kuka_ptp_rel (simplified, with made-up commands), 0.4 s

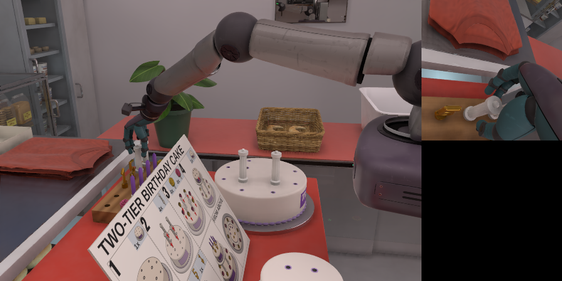R joints -1 81 -34 42 49 27 -18, 809 -135 108, 0 0 -100, 97 -25 0, 39, tips 15 20 124, 24 74 126, 6 74 125, -10 40 66, -22 39 60. Torso joints 865. Base. Camera 107 727 539, 43 -83 -35, -89 -45 -2

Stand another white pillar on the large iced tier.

PTP_REL {A1 0.06, A2 0.02, A3 0.21, A4 0.15, A5 -0.01, A6 -0.21, A7 -0.19}
GRIP(32.1)
SET_thumb({thumb_x -0.2, thumb_y 4.9, thumb_z 0.0})
SET_index({index_x -0.1, index_y -6.9, index_z 0.1})
SET_middle({middle_x 0.0, middle_y -5.1, middle_z 0.0})
